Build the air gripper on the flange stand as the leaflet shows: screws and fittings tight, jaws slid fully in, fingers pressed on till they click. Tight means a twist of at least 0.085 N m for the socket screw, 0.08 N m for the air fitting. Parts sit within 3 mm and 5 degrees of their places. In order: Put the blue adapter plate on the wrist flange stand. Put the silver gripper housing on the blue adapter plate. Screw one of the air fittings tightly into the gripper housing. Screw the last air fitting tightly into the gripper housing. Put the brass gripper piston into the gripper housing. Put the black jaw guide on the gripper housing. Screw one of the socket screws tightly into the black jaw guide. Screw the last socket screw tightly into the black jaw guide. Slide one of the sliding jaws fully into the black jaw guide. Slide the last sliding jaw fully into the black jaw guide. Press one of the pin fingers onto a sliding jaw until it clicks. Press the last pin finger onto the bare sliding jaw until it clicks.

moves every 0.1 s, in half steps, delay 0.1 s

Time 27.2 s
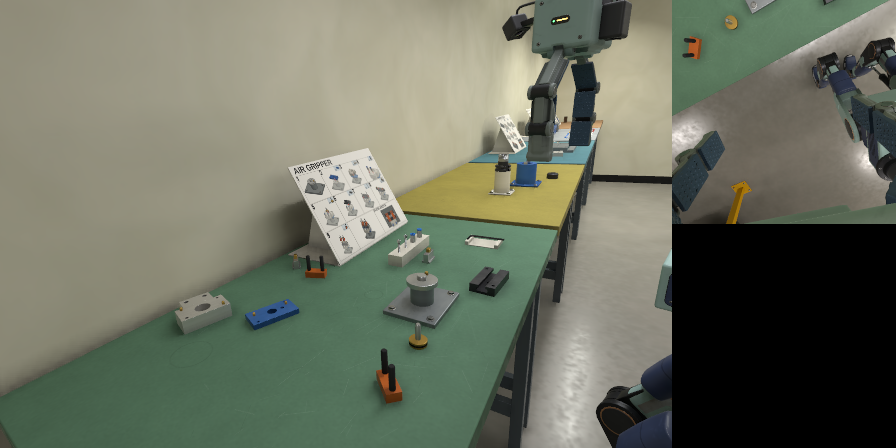C517 R572524369500600499573501568138e654447395

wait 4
Re496500509
hold
hold
hold
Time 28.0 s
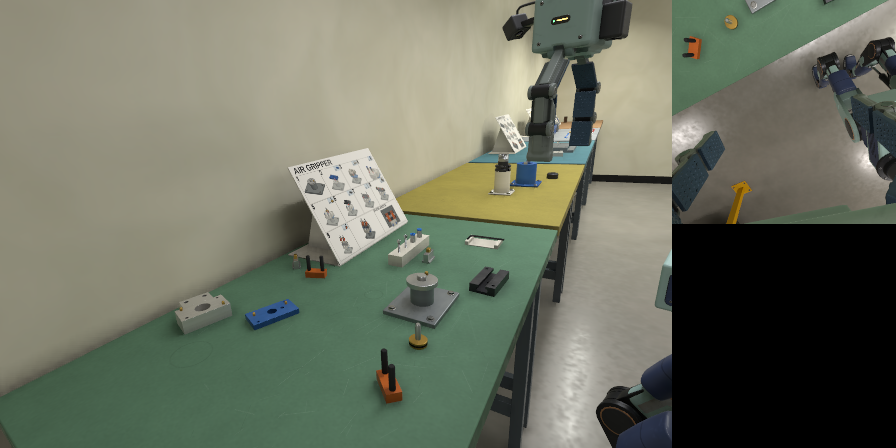C517 R572524369500600499573501568138e654447397

hold
hold
hold
B500501500
B501504501
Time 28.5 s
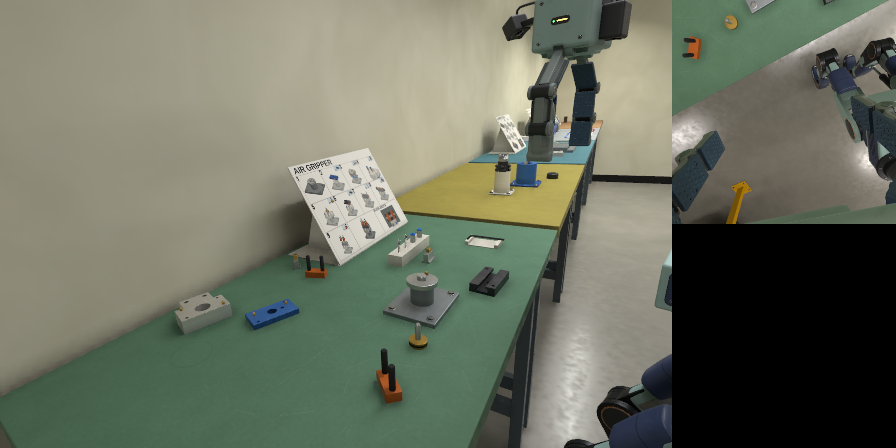C517 R572524369500600499573501568138e654447397

B503507502
B504511503
B505514504
B506517505
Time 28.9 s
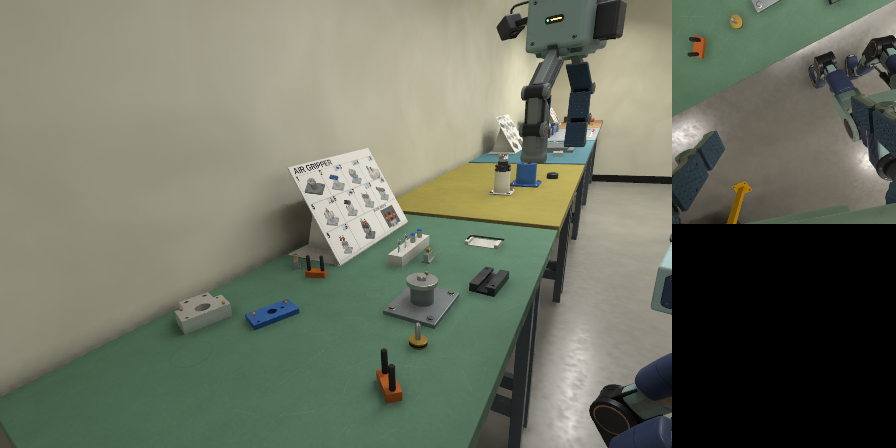C517 R568524367500600499573501569138e651447395

B507520506
B508522506
B509525507
B509527508
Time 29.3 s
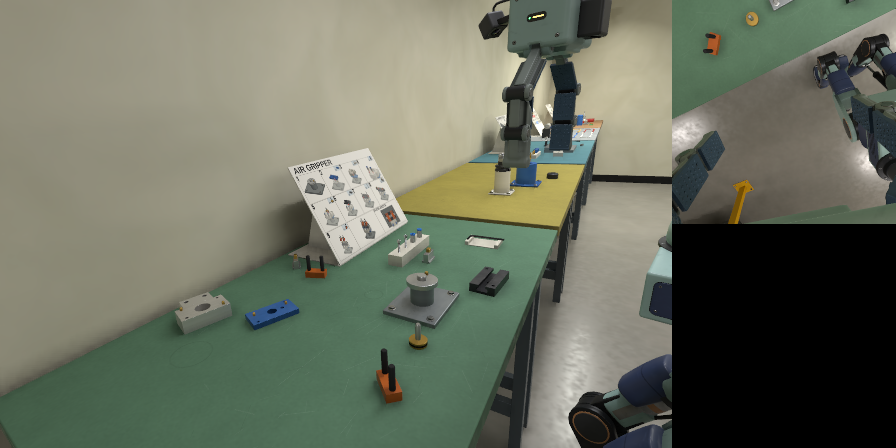C517 R560524361500600499571501570138e642447391

B510530509
B511532509
B512534509
B512535510
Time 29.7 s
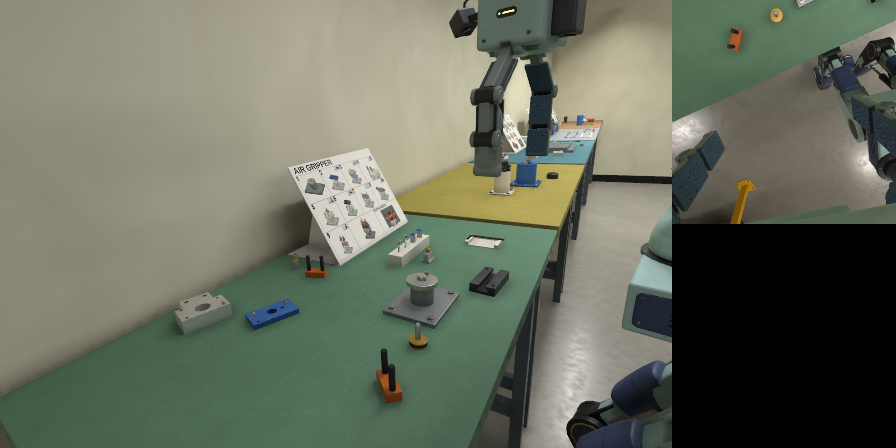C517 R548524352500600499570501572138e630447385

B513536511
B513537511
B513538511
B513538510
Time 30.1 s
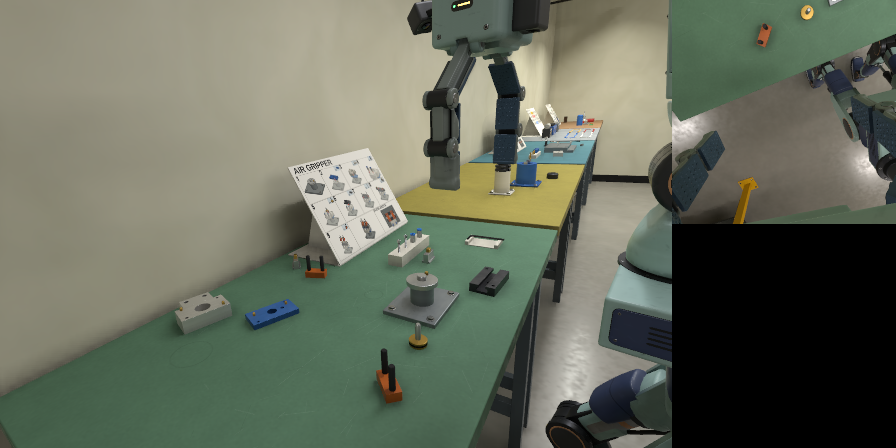C517 R533524341500600499567501574138e614447377

B514539511
B514539511
B513539511
B512538511
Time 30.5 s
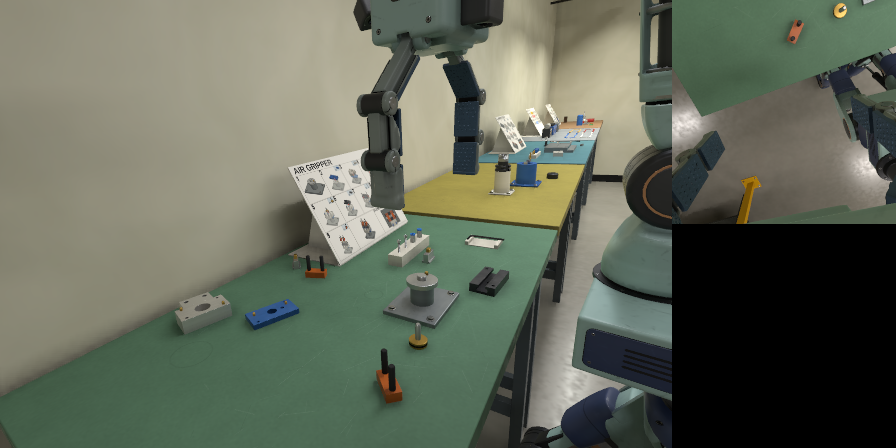C517 R518524330500600499565501576138e598447368

B513537511
B513535510
B512534509
B511532509
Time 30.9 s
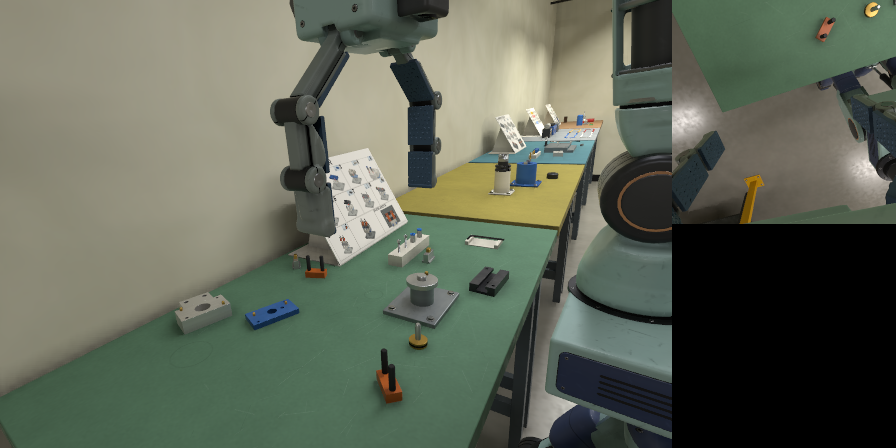C517 R505524318500600499562501578138e583447359

B510531509
B510528508
B509526507
B508523507
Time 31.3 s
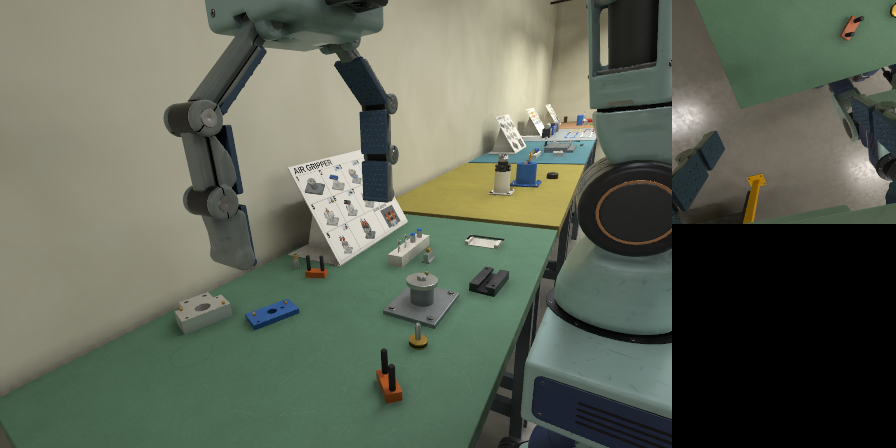C517 R494524308500600499560501580138e571447351

B507521506
B506518505
B505515504
B505512504
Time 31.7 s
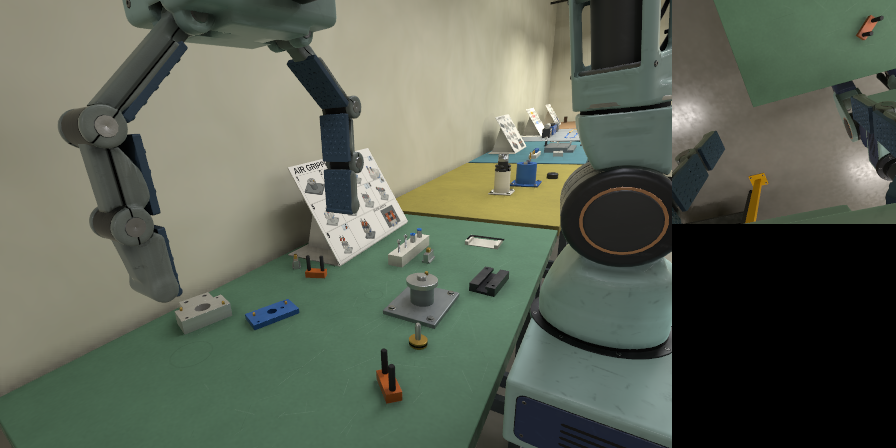C517 R487524302500600499559501581138e562447345

B503508503
B502505501
hold
hold
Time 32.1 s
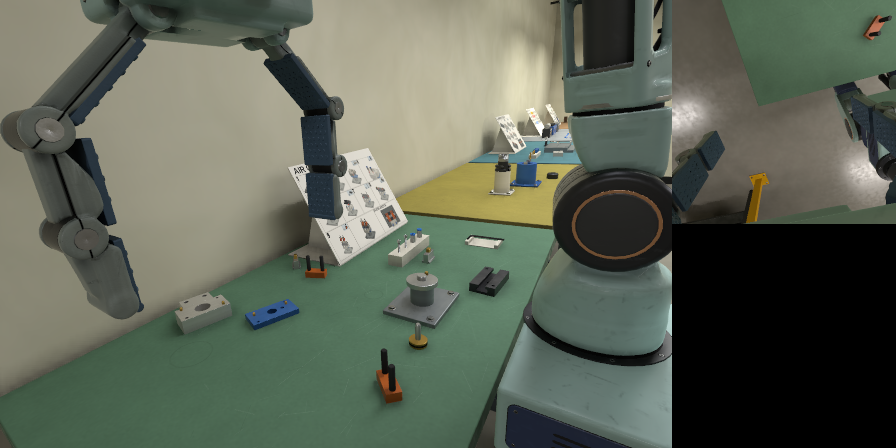C517 R484524299500600499558501581138e559447343

hold
hold
hold
hold
R498500502500498500500
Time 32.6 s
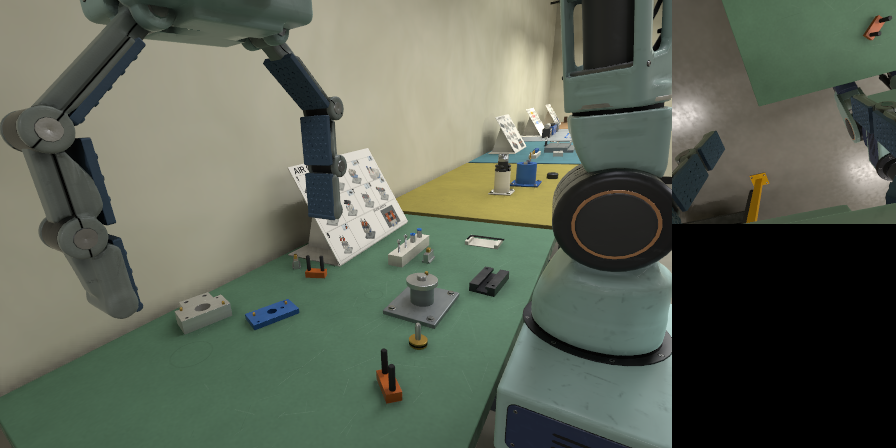C517 R484524299500600499558501581138e559447343

R493504507500496500500
R487508516498492500500
R481510523496486499500
R473514531496482499500
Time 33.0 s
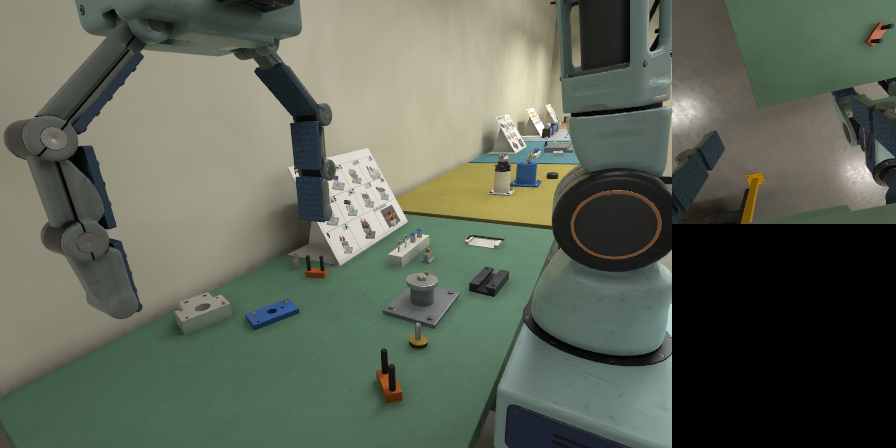C517 R482525302500600498554501584138e558447343

R468520539496478501500e486502508
R464524548496474501500e487502506
R463526554495472503500e484504509
R459532565495468503500e481504515
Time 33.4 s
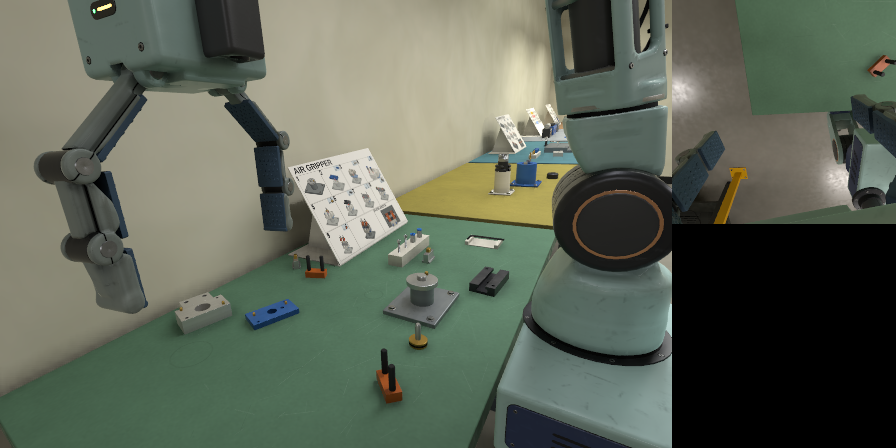C517 R475529311501600495538505592138e555448346

R459536574497466504500e477504516
R460540578497462504500e477506516
R463546583497460504500e477508516
R469546588499460506500e479506514
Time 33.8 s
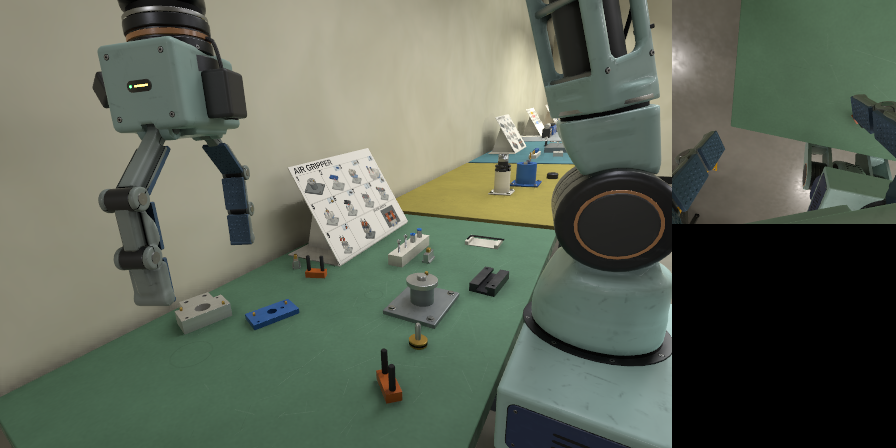C517 R466538328501600491511508599138e549449349

R473548595501460506500e479506514
R479550598503460505500e477508514
R485552595503460505500e477510514
R489550596505460505500e479508514
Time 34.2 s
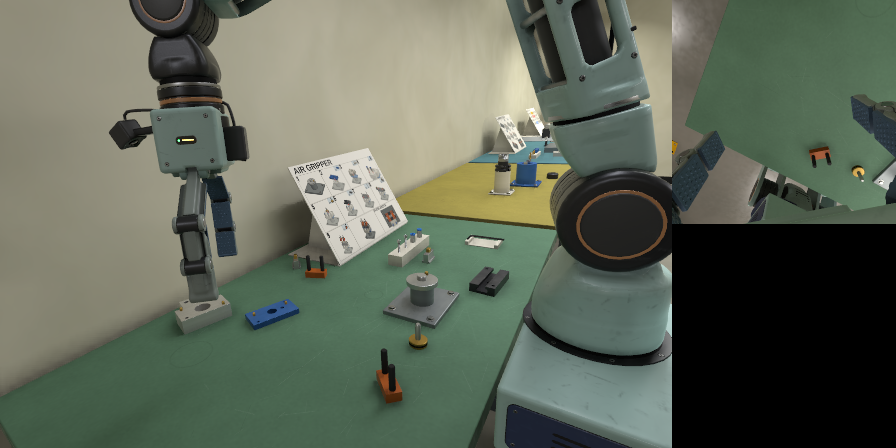C517 R460549348500600491480508598138e544451353

R498546595506460503500e481508513
R501542588506464503500e482508511
R507540581506466503500e484506509
R510536575508468502500e486506508
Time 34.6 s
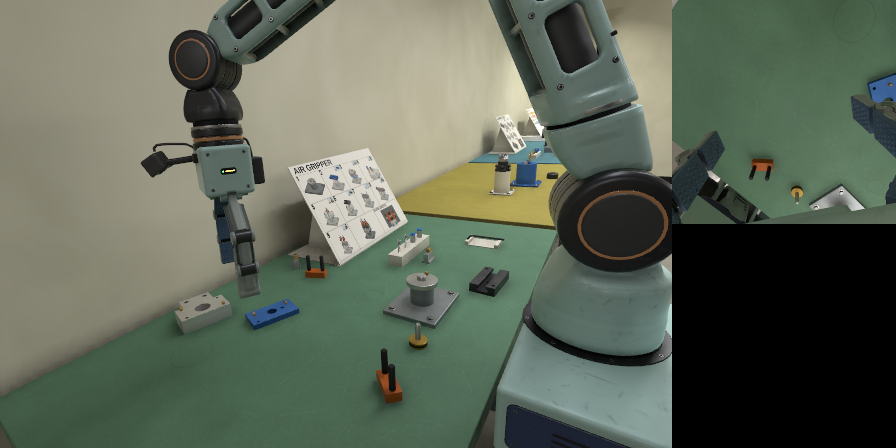C517 R459559369500600494453505588138e539453356

R512532565508474502500e487506506
R511528559506478499500e489506506
R511520549504480499500e491506504
R509516536504484501500e493504503
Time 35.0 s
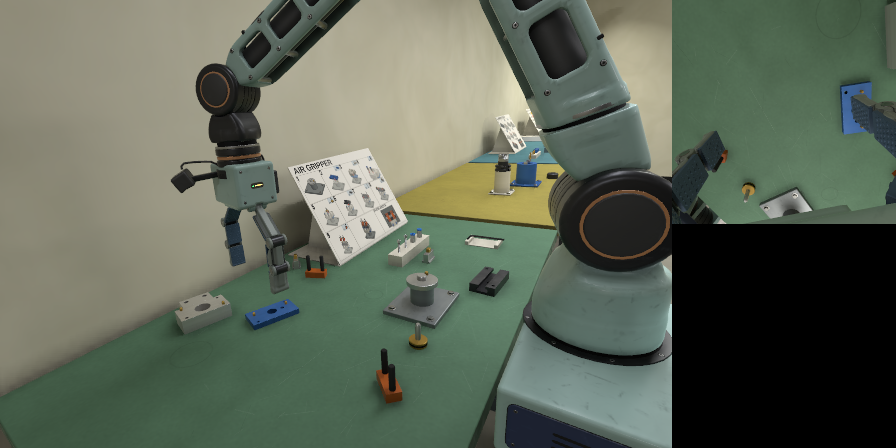C517 R461566383501600498436502577138e536455358

R508510524504490501500e496500501
R504504513e498500500
R501502504
hold
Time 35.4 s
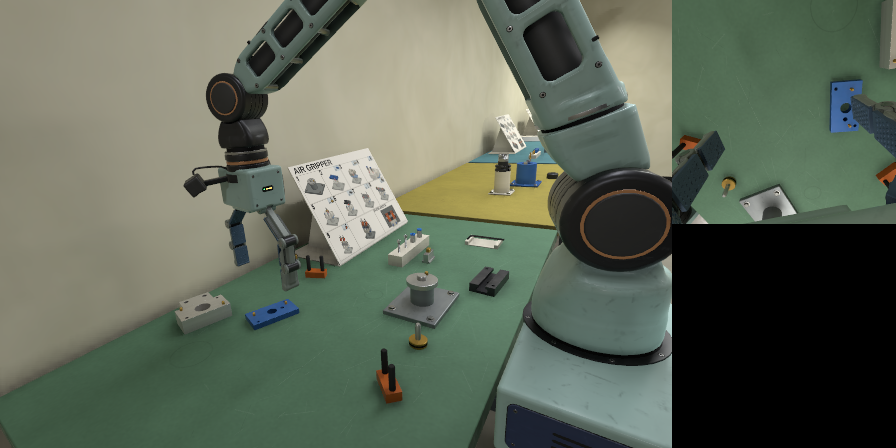C517 R463568388501600500431501573138e535455359

hold
R495512524500502500500
R490528553500506500500
R485544579500514500500
R480556590500520500460
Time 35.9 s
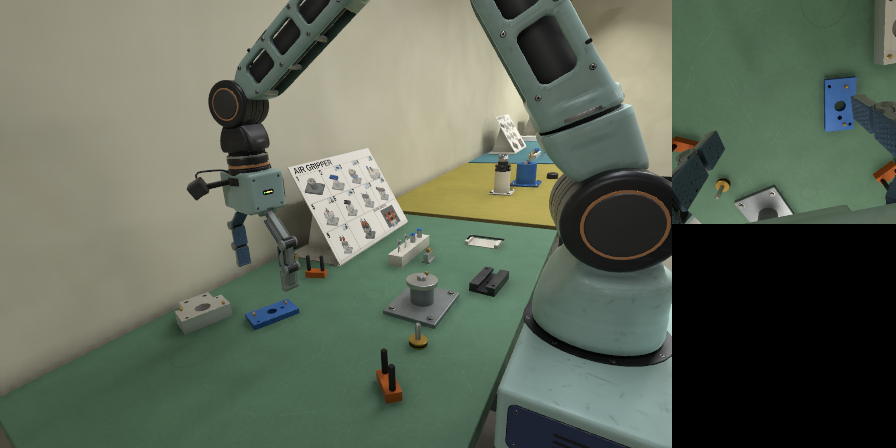C517 R462570393501600500433501574138e532457361

R479570596500520500460
R480576590500516500460
R486568558502510500460
R495552527502504502460
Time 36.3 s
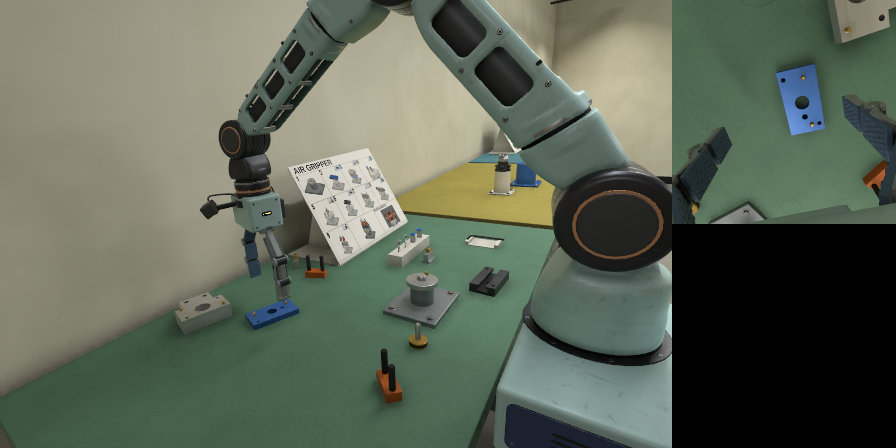C517 R458585413502600499444502583119e520468373

R496528507502502502473
R500508502
R500500498502500500500
hold
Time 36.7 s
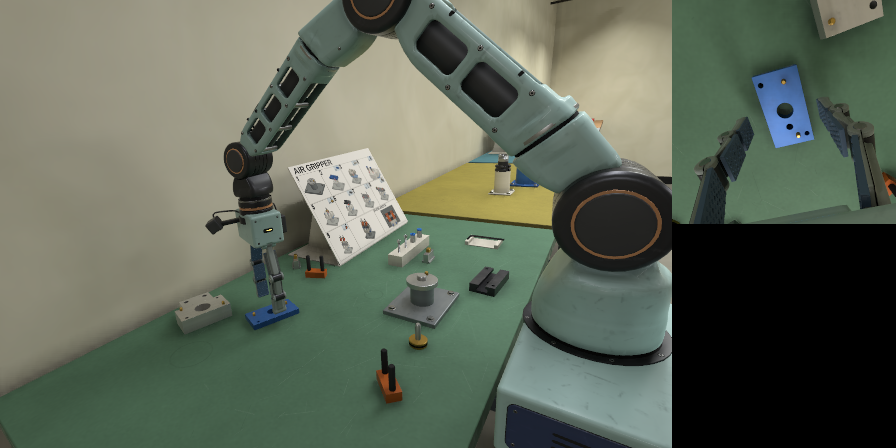C517 R457592417501600499446501584078e517472376

hold
hold
R498514502
R495528503
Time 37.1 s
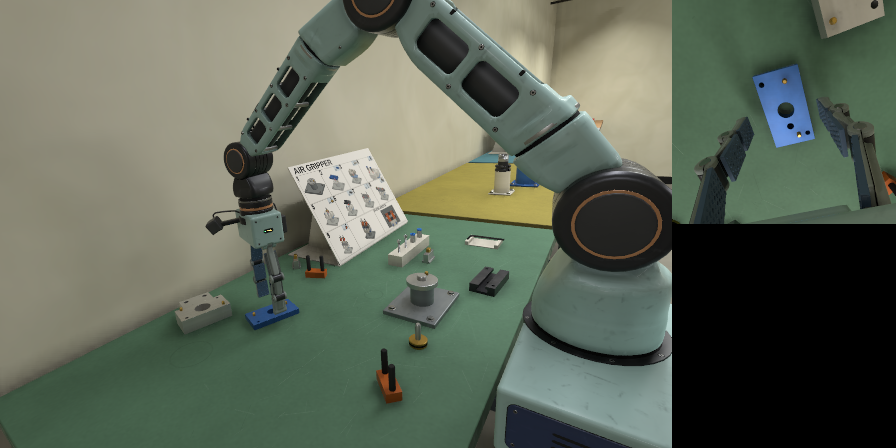C517 R457592416501600500446501584078e517471376

R497534504
R500528500
R502516498
R500506500
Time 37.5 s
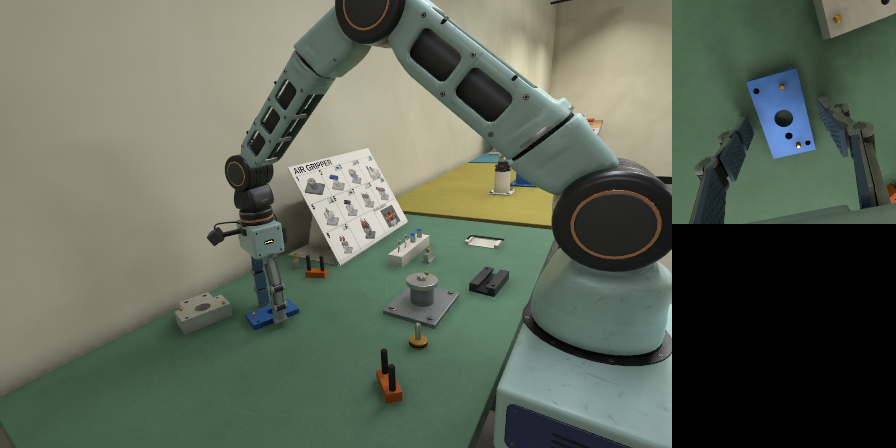C517 R456598417502600500445501584078e514474378

hold
R500500500500500500460
R500500500500500500460
R500500500500500500460
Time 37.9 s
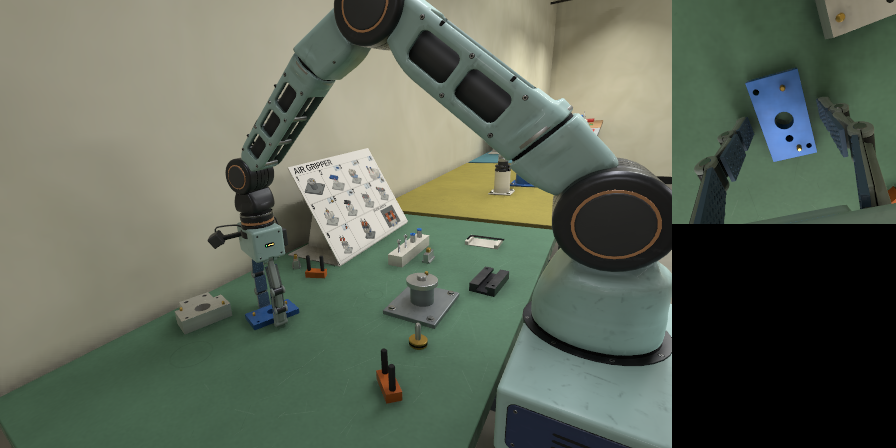C517 R456599417501600500445501584076e514475378

R500500500500500500460
R500500500500500500460
R500500500500500500490
R500500500500500500490
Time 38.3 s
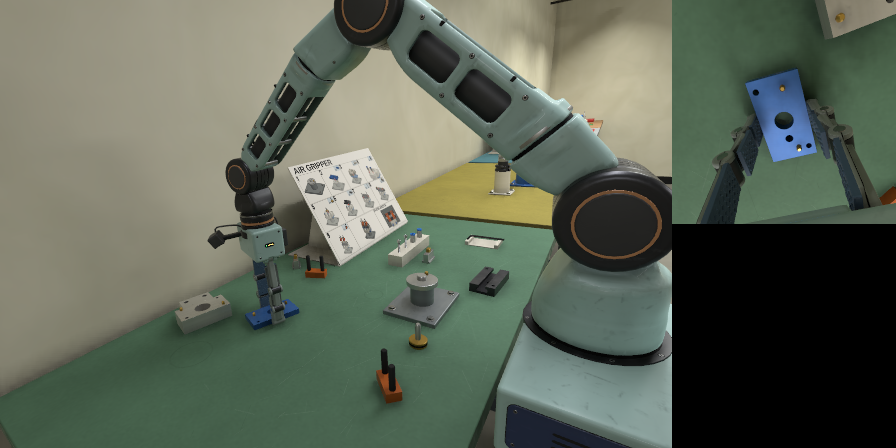C517 R456599417501600500445501584053e514475378

R500500500500500500490
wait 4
R500478498
R500458498
R500450500
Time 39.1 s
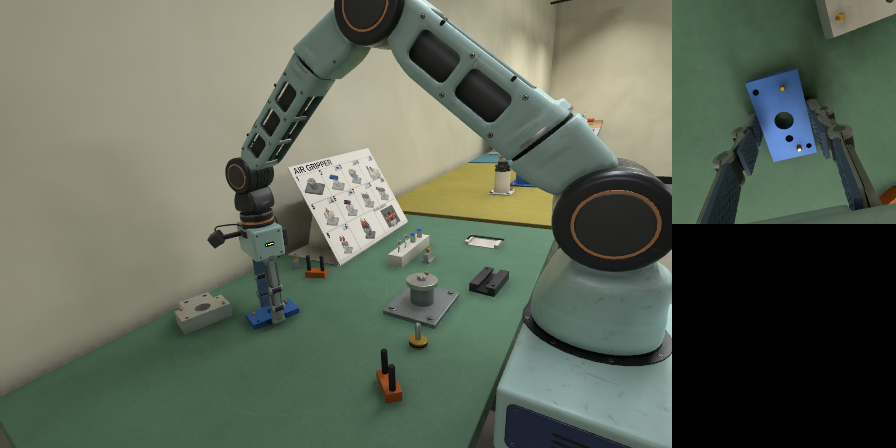C517 R456598417501600500446501584053e515474377

R498452502
R498470500
R500490500
hold
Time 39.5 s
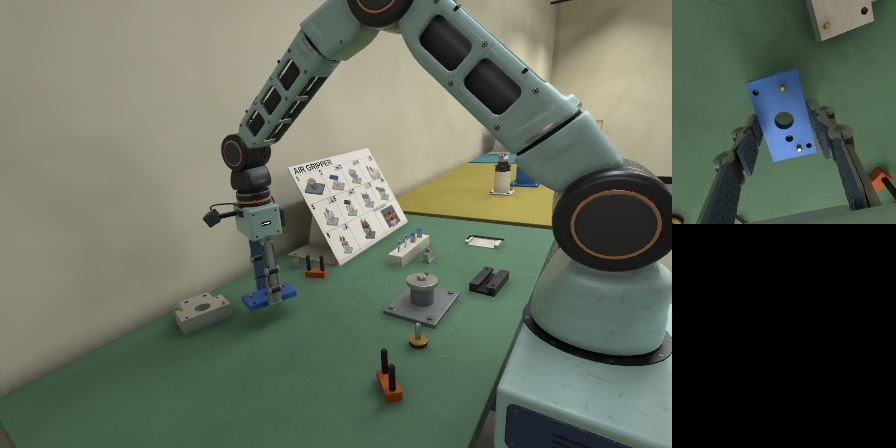C517 R456588417501600500446501584053e518470375

hold
R514480501500498500500
R533462500500494500500
R567456501500490500500
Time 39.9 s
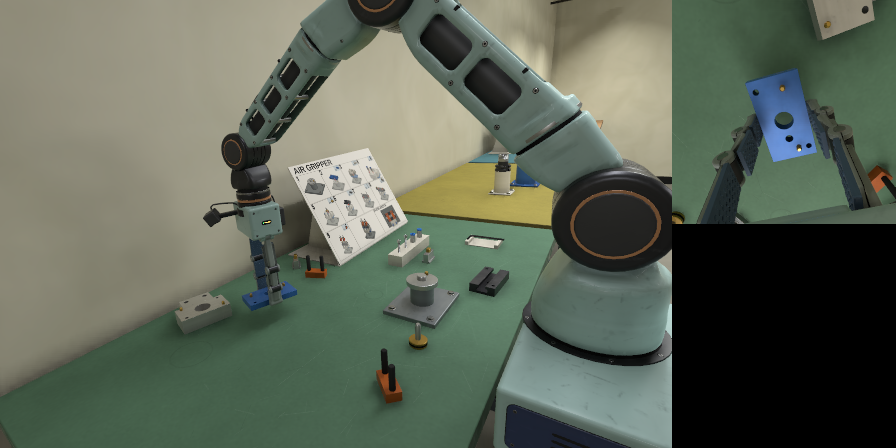C517 R457587417502600500445501583053e519469375

R594460500500486500500
R610462501498484500500
R616462502498484500500
R620468501498484498500
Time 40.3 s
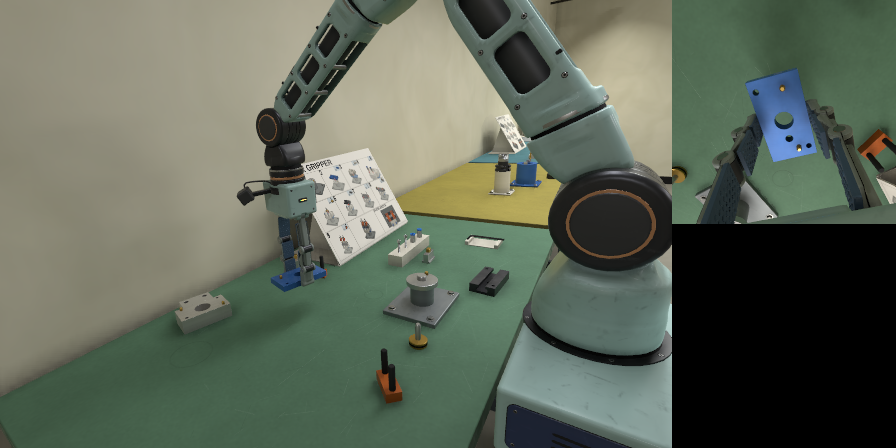C517 R476578417500600500437500578053e534459371

R622472500500484498500
R620478499500484498500
R623482498498484498500
R623490498498484498500
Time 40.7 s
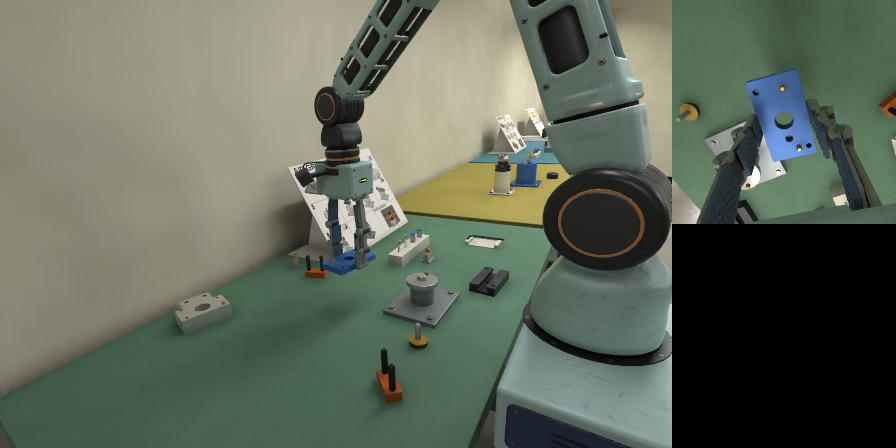C517 R502572417500600500428500569053e552450363

R616500498500484498500
R606512500500486498500
R589522503498488498500
R554532504
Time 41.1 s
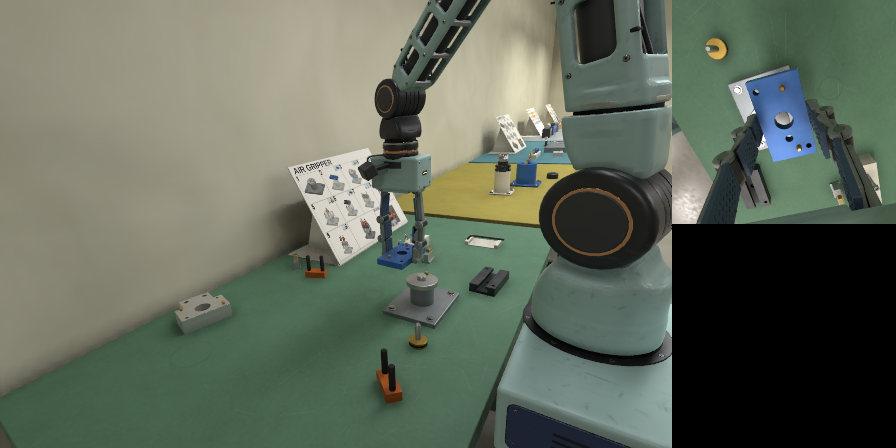C517 R528572416500600500420500560053e564447355

R524536503
R506524501
hold
hold
